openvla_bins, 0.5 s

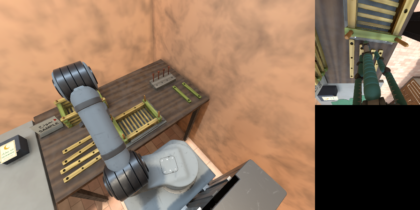R -293 136 846, 0 60 80, 100 2 -2, 47. Base. Camera 861, 0 -59 -80

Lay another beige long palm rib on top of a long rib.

95 138 129 128 86 71 94 128 128 128
